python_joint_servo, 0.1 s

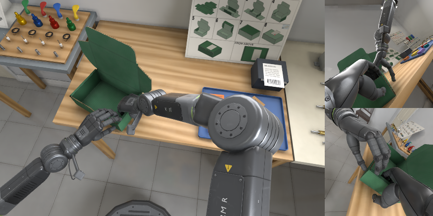R joints 108 13 -139 83 -36 12 146, 533 -4 826, 1 2 -100, 46 89 2, 29, tips 15 25 124, 21 69 126, 4 69 125, -12 70 122, -28 72 109. L joints 20 37 -41 108 62 -6 -23, 488 44 862, 55 -57 -62, -43 44 -79, 36, tips 14 -22 125, 21 -73 125, 4 -72 125, -12 -73 121, -28 -75 109. Torso joints 269. Base. Camera 213 -151 1528, 46 3 -89, 4 -100 -1
right.servo_j([1.879, 0.225, -2.432, 1.443, -0.631, 0.205, 2.542])
right.gripper.move(0.029)
right.move_thumb(0.015, 0.025, 0.124)
right.move_index(0.021, 0.069, 0.126)
right.move_middle(0.004, 0.069, 0.125)
right.move_ring(-0.012, 0.070, 0.122)
right.move_little(-0.028, 0.072, 0.109)
left.servo_j([0.350, 0.645, -0.723, 1.879, 1.077, -0.100, -0.401])
left.gripper.move(0.036)
left.move_thumb(0.014, -0.022, 0.125)
left.move_index(0.021, -0.073, 0.125)
left.move_middle(0.004, -0.072, 0.125)
left.move_ring(-0.012, -0.073, 0.121)
left.move_little(-0.028, -0.075, 0.109)
torso.move(0.269)
base.move(0.000, 0.000, 0.000)

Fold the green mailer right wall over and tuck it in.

right.servo_j([1.936, 0.240, -2.415, 1.468, -0.655, 0.246, 2.589])
right.gripper.move(0.030)
right.move_ring(-0.012, 0.069, 0.122)
left.servo_j([0.346, 0.639, -0.728, 1.862, 1.069, -0.123, -0.404])
left.gripper.move(0.021)
left.move_thumb(0.015, -0.022, 0.125)
left.move_index(0.021, -0.051, 0.119)
left.move_middle(0.004, -0.073, 0.126)
